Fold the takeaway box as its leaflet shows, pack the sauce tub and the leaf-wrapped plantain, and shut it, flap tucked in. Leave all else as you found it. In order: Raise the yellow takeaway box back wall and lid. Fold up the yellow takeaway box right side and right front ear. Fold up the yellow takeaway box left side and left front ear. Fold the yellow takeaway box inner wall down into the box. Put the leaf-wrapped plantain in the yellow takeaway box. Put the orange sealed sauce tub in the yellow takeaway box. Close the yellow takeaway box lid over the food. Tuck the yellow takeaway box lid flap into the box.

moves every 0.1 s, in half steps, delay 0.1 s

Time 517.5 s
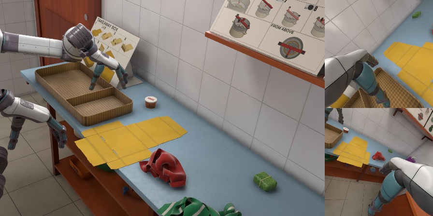C531 R414671476501600500596499529119t521486652i530630654m506630655e320698428 L452687606499600500404499472119t521514652i530370654m506370654e393685696

hold
R500498500 L500496500
R500490500e506496501 L500490500e498490498
R500480500e509490502 L500480498e497482497
R500470500e511482502 L500468498e495472497
R498462500e511474502 L498462500e495468495
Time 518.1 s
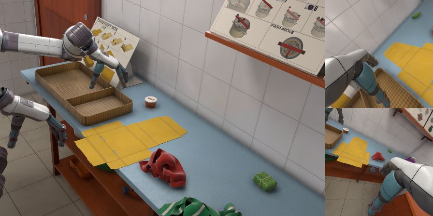C531 R414669476501600500596499529119t521486652i530630654m506630655e321697429 L452685606500600500404499472119t521514652i530370654m506370654e392683696

R498452500e513466501 L500452500e495462495
R500446500e514458499 L500446500e494458493
R500446500500500500500e512456499 L500444500e496456493
R500452500e508460500 L500450500e495458495
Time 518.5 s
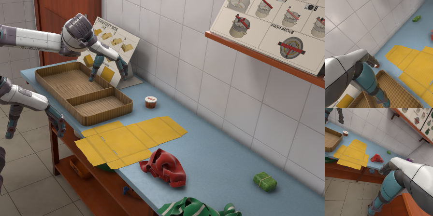C531 R414659476501600500596499529119t521486652i530630654m506630655e325687429 L452674606499600500404499472119t521514652i530370654m506370654e391673694

R500452500e508460500 L500452500e495460495
R500454500e508460500 L500452502502500498500e493458497
R500452500e506458501 L500452502e493458497
R500454500e504458501 L500454500e493458497
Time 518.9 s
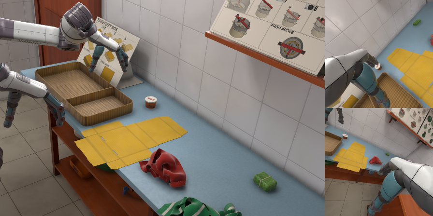C531 R414650476501600500596499529119t521486652i530630654m506630655e326681429 L452665606500600500404500472119t521514652i530370654m506370654e390666693

R500452500500500498500e506458501 L500452498e495456495
R500454500e504460501 L500454500e495458495
R500452500e506460501 L500454500e495460495
R500454502e506460501 L500454500e493462495
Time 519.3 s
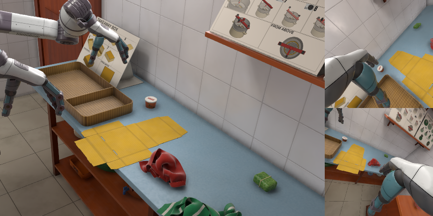C531 R414639476502600500596498529119t521486652i530630654m506630655e327671429 L452655606500600500404500472119t521514652i530370654m506370654e389656692

R500454502e506458501 L500452500e492460493
R500454500e504456501 L500452500e492460493
R500450498e504456501 L500450500e492458492
R500452498e502456502 L500450500e490458492
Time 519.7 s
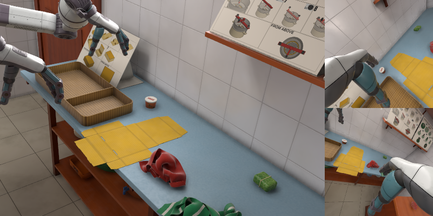C531 R414630476502600500596498529119t521486652i530630654m506630655e329662429 L452645606500600500404500472119t521514652i530370654m506370654e388647690

R500450500e502454502 L500448500e490456492
R500452500e502456502 L498452500e488458492
R498452500e502458502 L498452500500500498500e486458491
R498454500e500458502 L500454500e484458491
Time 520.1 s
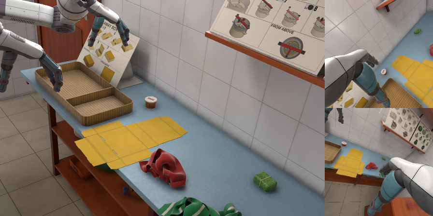C531 R414621476502600500596498529119t521486652i530630654m506630655e329655429 L452636606500600500404500472119t521514652i530370654m506370654e386641689

R500454500e498456502 L500452500e483456489
R500454500e498456502 L500456500e481458488
R500456500e498456502 L500458500e479460486
R500462502e497462503 L500466500e476464485
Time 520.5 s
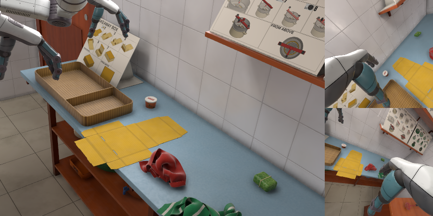C531 R414610476502600500596498529119t521486652i530630654m506630655e329643429 L452625606501600500404501472119t521514652i530370654m506370654e381630686

R502472502e493468504 L500476500500500502500e472472486
R502482502500500500500e495478503 Le476486485
R502494500500500502500e499490504 L502500500
R502504500 L502510500498500502500e494516489
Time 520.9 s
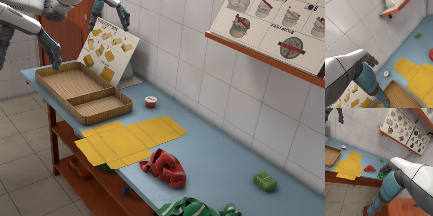C531 R414605476501600500596499529119t521486652i530630654m506630655e328639430 L452621606500600500404500472119t521514652i530370654m506370654e376627684

Le500512492
hold
L498494500502500498500
R498496500
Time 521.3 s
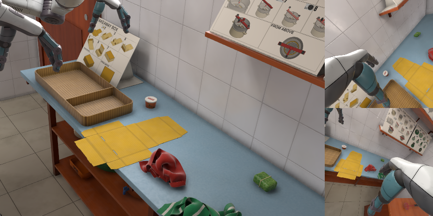C531 R414606476501600500596499529119t521486652i530630654m506630655e329639430 L452622606499600499404499472119t521514652i530370654m506370654e376629683

hold
L500496500 B500499501
B501496502
B501493503
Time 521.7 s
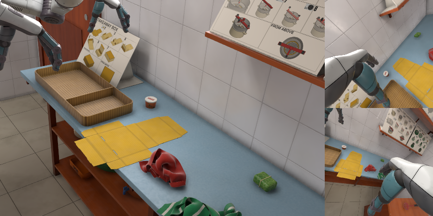C531 R414606476501600500596499529119t521486652i530630654m506630655e329639430 L452622606500600500404499472119t521514652i530370654m506370654e376628683

B502489505
B502486506
B503483508
B503481509
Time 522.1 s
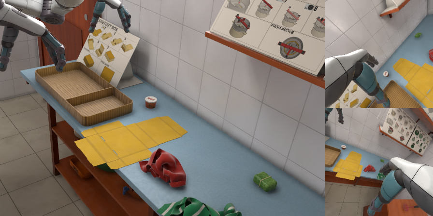C531 R417606474501600500595499530119t521486652i530630654m506630655e333639427 L453622605500600500404499471119t521514652i530370654m506370654e377628680

B503478511
B504476512
B505473513
B505471514
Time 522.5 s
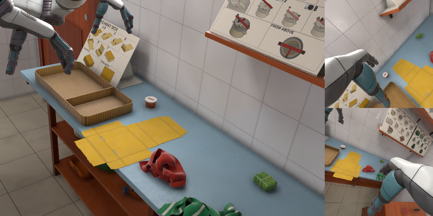C531 R425606470501600500594499533119t521486652i530630654m506630655e344639419 L457622602500600500405500468119t521514652i530370654m506370654e378628674

B505468515
B506467516
B506465517
B506463518
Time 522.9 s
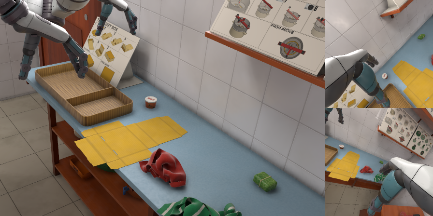C531 R435606465501600500593499537119t521486652i530630654m506630655e353639412 L461622598500600500407500464119t521514652i530370654m506370654e380628668

B506461519
B507460519
B507459520
B507459520
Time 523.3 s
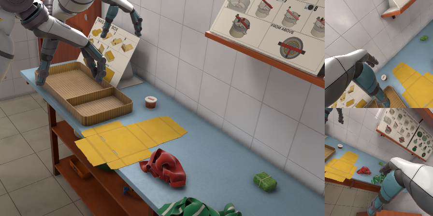C531 R447606459501600500591499541119t521486652i530630654m506630655e369639402 L467622593500600500409500459119t521514652i530370654m506370654e382628659

B507458520
B508458520
B508457521
B508457521
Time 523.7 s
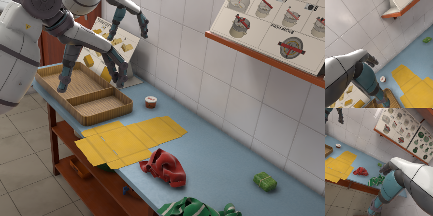C531 R462606454501600500589499546119t521486652i530630654m506630655e387639392 L474622589500600500411500454119t521514652i530370654m506370654e385628649

B507458520
B507459520
B507459520
B507460519
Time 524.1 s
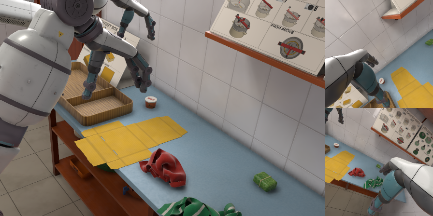C531 R478606449501600500586499551119t521486652i530630654m506630655e406639383 L482622584500600500414499449119t521514652i530370654m506370654e389628640

B506461518
B506463518
B506464518
B506466516
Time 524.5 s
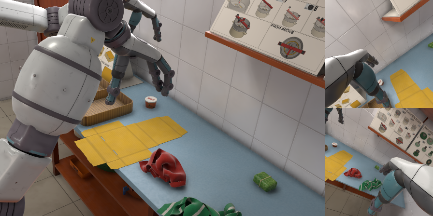C531 R493606445501600501583499557119t521486652i530630654m506630655e428639374 L489622580500600500417500444119t521514652i530370654m506370654e394628629

B506469515
B505471514
B504473513
B504475512
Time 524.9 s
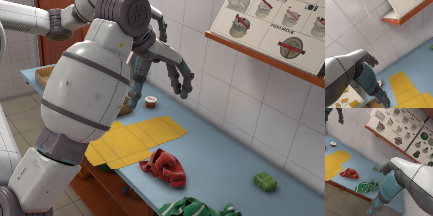C531 R504606443501600501580499560119t521486652i530630654m506630655e439639371 L495622578500600500419500441119t521514652i530370654m506370654e397628624

B504478511
B503481510
B503483508
B502486506
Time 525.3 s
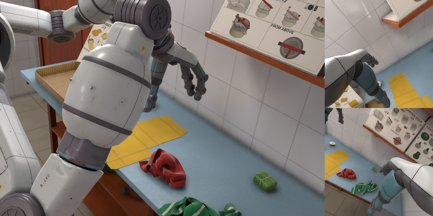C531 R512606441501600501578499562119t521486652i530630654m506630655e449639367 L499622576500600500421500439119t521514652i530370654m506370654e400628620

B502489505
B501493504
B501496502
hold
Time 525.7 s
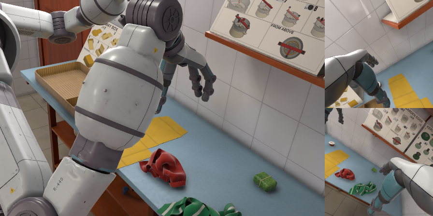C531 R516606441501600501577499563119t521486652i530630654m506630655e455639366 L501622575500600500422500437119t521514652i530370654m506370654e401628617

hold
hold
hold
hold
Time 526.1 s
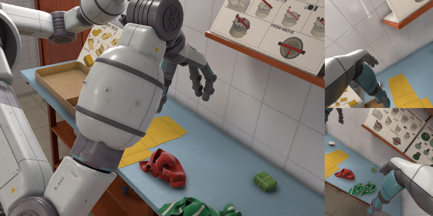C531 R516606441501600501577499563119t521486652i530630654m506630655e455639366 L501622576500600500422500437119t521514652i530370654m506370654e402628617

hold
Li499500500m500504500
Li497500500m500529496
Li494500499m501562475
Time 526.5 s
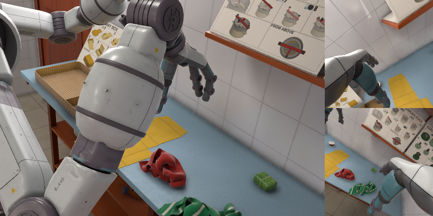C531 R516606441501600501577499563119t521486652i530630654m506630655e455639366 L501622575500600500422500437119t521514652i530370654m506371654e402628617

Li493500499m502564452
Lm502541448
Lm502516468
Lm501504489
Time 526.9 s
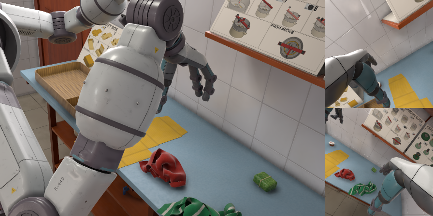C531 R516606441501600501577499563119t521486652i530630654m506630655e455639366 L501622575500600500422500437087t521514652i522371653m508443603e402628617

Lm500502493
hold
hold
hold
